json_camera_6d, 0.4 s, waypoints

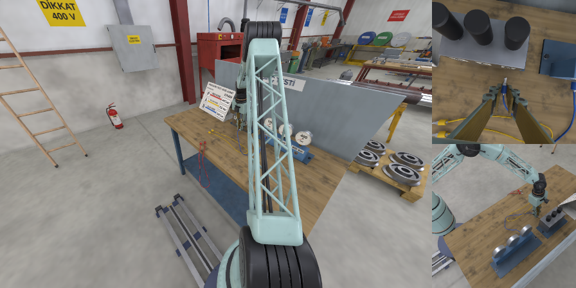R 205 -140 1209, 8 73 67, 67 46 -58, 15. Base. Camera 716, 0 -78 -62
{"arm": {"position": [0.205, -0.140, 1.209], "rotation": [0.736, -0.502, 0.454, 0.671, 0.459, -0.582], "gripper": 0.015}, "base": [0.000, 0.000, 0.000]}

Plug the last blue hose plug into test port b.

{"arm": {"position": [0.213, -0.143, 1.216], "rotation": [0.748, -0.505, 0.431, 0.657, 0.469, -0.590], "gripper": 0.000}, "base": [0.000, 0.000, 0.000]}
